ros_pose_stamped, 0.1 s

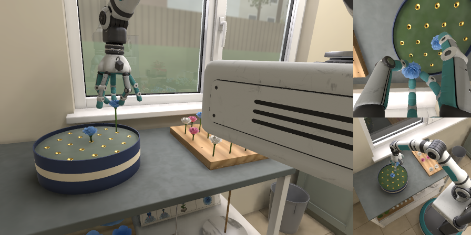R 678 112 204, -1 4 -100, 93 37 1, 37, tips 0 -26 147, 89 -29 145, 16 22 147, -16 22 147, -89 -29 145. Base. Camera 8 370 347, 76 -59 -28, -61 -79 3
pose: {position: {x: 0.6781, y: 0.1124, z: 0.2038}, orientation: {x: -0.560, y: -0.828, z: -0.014, w: 0.013}}
gripper: {position: 0.0375}
thumb: {thumb_x: 0.0000, thumb_y: -0.0264, thumb_z: 0.1468}
index: {index_x: 0.0890, index_y: -0.0290, index_z: 0.1454}
middle: {middle_x: 0.0157, middle_y: 0.0216, middle_z: 0.1468}
ring: {ring_x: -0.0156, ring_y: 0.0222, ring_z: 0.1467}
little: {little_x: -0.0894, little_y: -0.0292, little_z: 0.1449}
base: {forward: 0.0000, left: 0.0000, turn_left: 0.000}

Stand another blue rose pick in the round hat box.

pose: {position: {x: 0.6791, y: 0.1124, z: 0.1976}, orientation: {x: -0.560, y: -0.828, z: -0.014, w: 0.013}}
gripper: {position: 0.0224}
thumb: {thumb_x: 0.0010, thumb_y: -0.0188, thumb_z: 0.1438}
index: {index_x: 0.0889, index_y: -0.0291, index_z: 0.1455}
middle: {middle_x: 0.0119, middle_y: 0.0142, middle_z: 0.1433}
ring: {ring_x: -0.0131, ring_y: 0.0175, ring_z: 0.1443}
little: {little_x: -0.0894, little_y: -0.0293, little_z: 0.1449}
